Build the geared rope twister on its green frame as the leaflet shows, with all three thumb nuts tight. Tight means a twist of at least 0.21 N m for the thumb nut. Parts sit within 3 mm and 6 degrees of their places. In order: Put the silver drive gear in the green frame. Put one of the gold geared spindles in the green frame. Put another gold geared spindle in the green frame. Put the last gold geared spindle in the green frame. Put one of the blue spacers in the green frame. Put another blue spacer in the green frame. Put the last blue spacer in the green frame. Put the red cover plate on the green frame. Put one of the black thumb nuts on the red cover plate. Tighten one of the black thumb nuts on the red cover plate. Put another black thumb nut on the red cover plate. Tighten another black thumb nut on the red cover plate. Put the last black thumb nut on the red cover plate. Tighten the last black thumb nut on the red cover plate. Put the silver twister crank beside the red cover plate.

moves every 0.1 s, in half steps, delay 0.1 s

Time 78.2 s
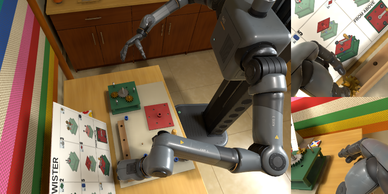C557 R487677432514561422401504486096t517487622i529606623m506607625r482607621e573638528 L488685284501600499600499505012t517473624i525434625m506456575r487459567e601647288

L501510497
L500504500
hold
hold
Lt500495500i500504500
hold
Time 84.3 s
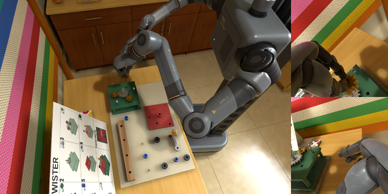C557 R487677432514561422401504486096t517487622i529606623m506607625r482607621e574638528 L479660386502600499600499505000t516462623i524445624m506455563r486457556e547646316

L501532502
L501530497
L501526497
L500522500
L500512500
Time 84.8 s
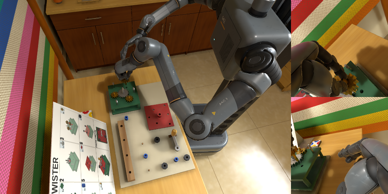C557 R487677432514561422401504486096t517487622i529606623m506607625r482607621e573638528 L479667386501600499600499506000t516462623i524445624m506455563r486457556e549649316

hold
hold
L501500502
hold
L500500500500502500500
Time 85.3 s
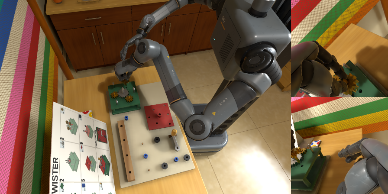C557 R487677432514561422401504486096t517487622i529606623m506607625r482607621e573638528 L479668387501600499600499506000t516462623i524445624m506455563r486457556e550649316

L500502500500508500500t505488496i499513495
L503506501501514502500
L503510501501520502500
L502510499501522502500
L502510499501520502500
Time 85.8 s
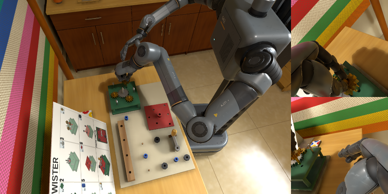C557 R487677432514561422401504486096t517487622i529606623m506607625r482607621e574638528 L479670387500600500600500492000t517462623i524445625m506455563r486457556e552649313

L502508499500516500500
L500504500500512500500
L500502500
hold
hold
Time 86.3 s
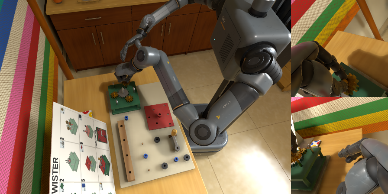C557 R487677432514561422401504486096t517487622i529606623m506607625r482607621e574638528 L479672386500600500599500483000t517462623i524445625m506455563r486457556e553649311

hold
L502498499502504503500
L502498499503508508500
L503498498501510509500
L503500498501508509500e511496484
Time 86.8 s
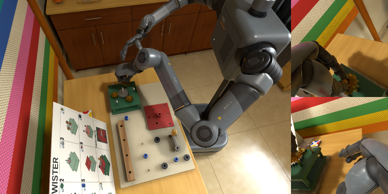C557 R487677432514561422401504486096t517487622i529606623m506607625r482607621e574638528 L479672386496600501597504478000t517462623i524445625m506455563r486457556e555650309

L502500499500506504500
hold
hold
hold
L501500502
L501502502
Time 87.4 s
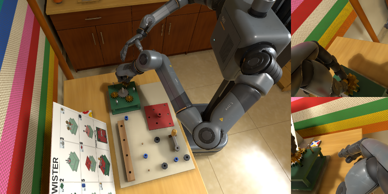C557 R487677432514561422401504486096t517487622i529606623m506607625r482607621e573638528 L479672386494600501597506476000t517462623i524445625m506455563r486457556e556649308

L500506500
L500508500
L502510499
L502512499
L500514500
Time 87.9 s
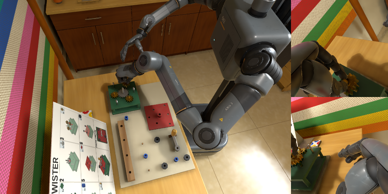C557 R487677432514561422401504486096t517487622i529606623m506607625r482607621e573638528 L479675386494600501597506476000t517462623i524445625m506455563r486457556e557650308

L500512500
L500510500
L500506500
hold
L502500499
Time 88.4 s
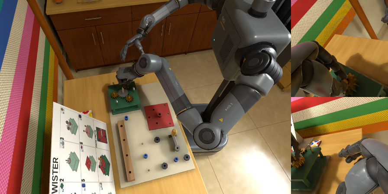C557 R487677432514561422401504486096t517487622i529606623m506607625r482607621e573638528 L479677386494600501597506476000t517462623i524445625m506455563r486457556e557651308

hold
hold
L498500501
L497502499
L499504498
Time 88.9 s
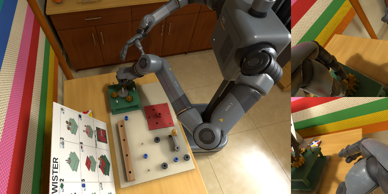C557 R487677432514561422401504486096t517487622i529606623m506607625r482607621e573638528 L479678386494600501597506476000t517462623i524445625m506455563r486457556e557651308

L500506500
L500508500
L500508500
L502508499
L502508499
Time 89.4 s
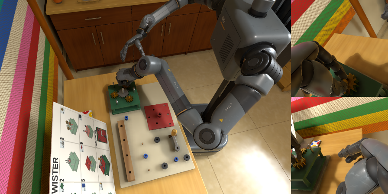C557 R487677432514561422401504486096t517487622i529606623m506607625r482607621e573638528 L479680386494600501597506476000t517462623i524445625m506455563r486457556e558652308

L502506499
L501504502
L501502502
hold
hold
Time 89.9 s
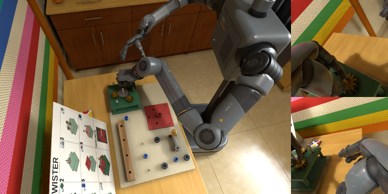C557 R487677432514561422401504486096t517487622i529606623m506607625r482607621e573638528 L479681386494600501597506476000t517462623i524445625m506455563r486457556e558652308

Lt502491497i499510496
Lt501497499i500503499
L500500500t500501500i500499500
hold
Lt500502500i500498500
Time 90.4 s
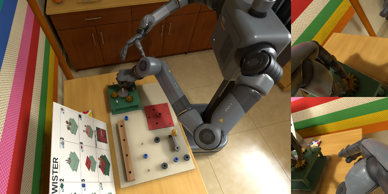C557 R487677432514561422401504486096t517487622i529606623m506607625r482607621e573638528 L479681386494600501597506476000t517464624i524443625m506455563r486457556e558652308

Lt501502500i500498500
Lt501506500i501494500m500500502r500501502
Lt500508500i500493500m500501505r500501505
Lm500502507r500503506
Lm500501507r500502506
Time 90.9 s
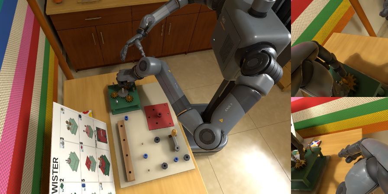C557 R487677432514561422401504486096t517487622i529606623m506607625r482607621e573638528 L479681386494600501597506476009t517471624i525436625m506456568r487459560e558652308

Lm500500506r500501505
Lr500499504
hold
Lm500500501
Lm500500501r500500501
hold
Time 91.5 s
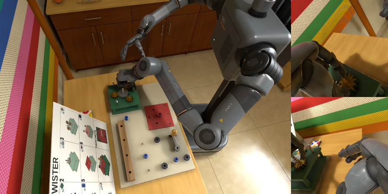C557 R487677432514561422401504486096t517487622i529606623m506607625r482607621e573638528 L479681386494600501597506476011t517472623i525435625m506456575r487459567e558652308

hold
L500484500t500501500i500499500
L501466497
L501454497
L500450496t500502500i500498500
L500452488t500503500i500497500
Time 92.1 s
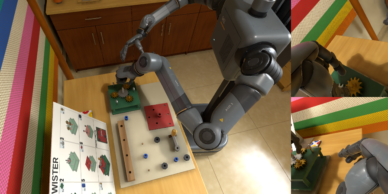C557 R487677432514561422401504486096t517487622i529606623m506607625r482607621e573638528 L479672385494600501597506476012t517474624i525434625m506456575r487460567e556649308

L502458480
L502466466
L502476454500498500500t500502500i500498500
L503488448502492499500
L503496444501484497500e524486474
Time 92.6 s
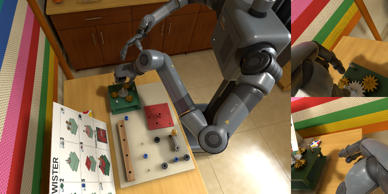C557 R487677432514561422401504486096t517487622i529606623m506607625r482607621e573638528 L479664376494600501597506478017t516477624i526430625m506456575r487460567e560646302

L501500445500478496500
L500502446499474494500
L500504446499474494500
L501504445499474494500
L503508448499474494500
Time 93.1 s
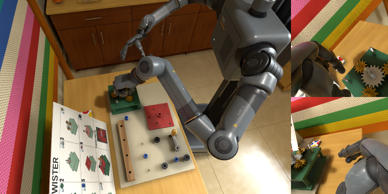C557 R487677432514561422401504486096t517487622i529606623m506607625r482607621e573638528 L480665361499600500600501501018t516477624i526430625m506456575r487460567e565643297

L501514452500474496500
L500524458498482497500
L501536464499492498500
L501546471
L502554477
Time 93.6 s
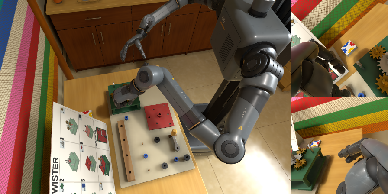C557 R487677432514561422401504486096t517487622i529606623m506607625r482607621e573638528 L480673350501600500599499514018t516477624i526430625m506456575r487460567e570645295

L503556486
L502556492
L501550497
L502544499e508508502
L500534500
